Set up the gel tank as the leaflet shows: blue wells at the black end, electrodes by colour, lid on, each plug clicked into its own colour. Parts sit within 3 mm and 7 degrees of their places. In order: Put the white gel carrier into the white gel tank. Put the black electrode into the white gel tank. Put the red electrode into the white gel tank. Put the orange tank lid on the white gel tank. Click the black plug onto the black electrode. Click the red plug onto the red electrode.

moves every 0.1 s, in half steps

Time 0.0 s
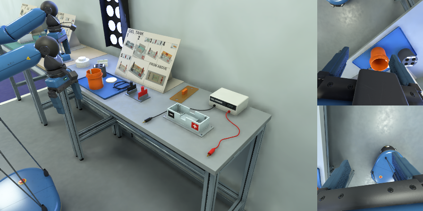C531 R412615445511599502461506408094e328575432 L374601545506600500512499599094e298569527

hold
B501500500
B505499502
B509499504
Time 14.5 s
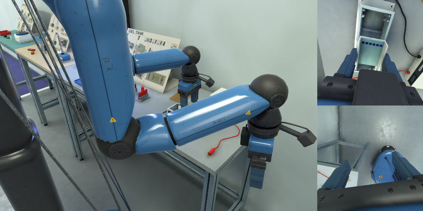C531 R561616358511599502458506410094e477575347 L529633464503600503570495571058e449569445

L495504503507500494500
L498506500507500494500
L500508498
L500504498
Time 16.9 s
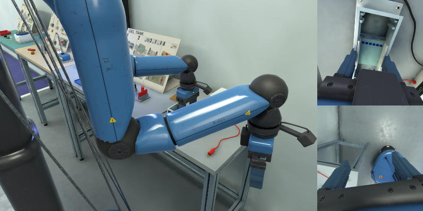C531 R561615358511599502458506410094e477575347 L528643465502600498570500571058e451568446

L500504500
L500502500
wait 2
L500502500500500500512
hold
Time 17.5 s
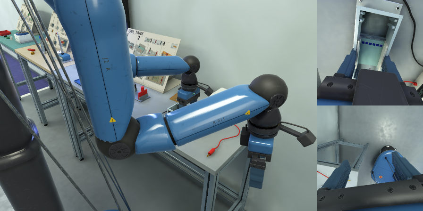C531 R560615358512599502458506410094e477575347 L528644465499600500570500571058e453567446

hold
hold
hold
hold
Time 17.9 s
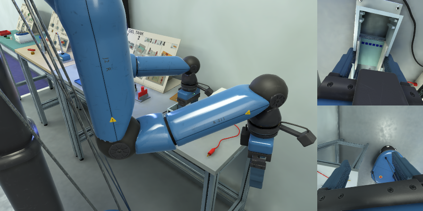C531 R561615358511599502458506410094e477575347 L528644465500600500570500571070e453568446

L500490500
L500474500
L491458506502504500500
L476444521504510501500
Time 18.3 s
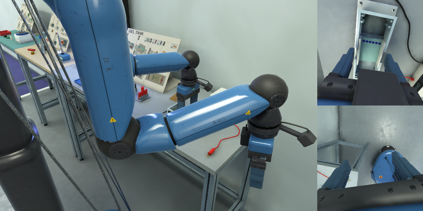C531 R561616358511599502458506410094e477575347 L527637466500600501572499569070e451568446

L457446540507516502494
L438462557511524503500
L426474566514532505500
L423478571514532505500
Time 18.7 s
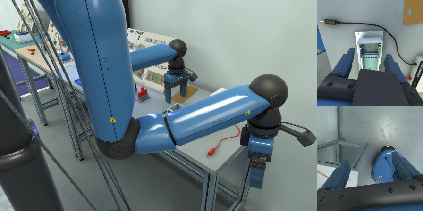C531 R560615358511599502458506410094e477575347 L513629479499600509584496553070e440572445

L421480572514532505500
L421482572516532504500
L423484571516532504500
L424486573516532504500
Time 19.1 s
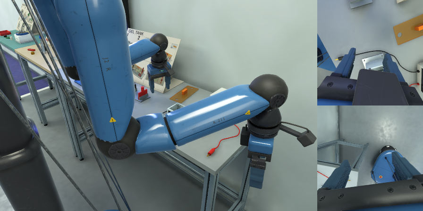C531 R561615358511599502458506410094e477575347 L496625495500598520595494531064e428574443

L424490573516532504494
L422492574516532504500
L423494571516532504494
L423498571516532506500
